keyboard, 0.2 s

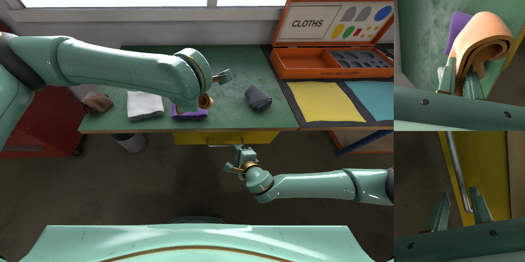R 164 558 258, -15 57 81, -1 -82 58, 32. L -21 307 337, 0 75 66, 1 66 -75, 12. Base. Head 0 57. Camera 1279, 0 84 54, 100 0 0

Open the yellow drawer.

R> f3 w5 L> x5
